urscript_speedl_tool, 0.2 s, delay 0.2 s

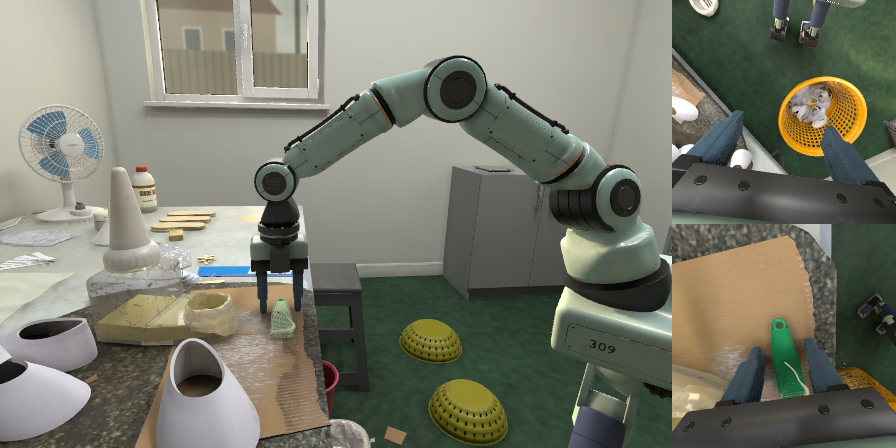R -94 317 606, 0 100 1, 99 0 16, 49. L 334 -91 251, 0 100 0, 78 0 -62, 94. Camera 362, 0 27 96, 100 -2 0

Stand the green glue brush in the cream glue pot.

speedl(in_tool([0.000, 0.000, 0.003, 0.00, 0.00, 0.00]), a=5) # right
rq_move(121) # right
speedl(in_tool([0.000, 0.000, 0.000, 0.00, 0.00, 0.00]), a=5) # left
rq_move(0) # left
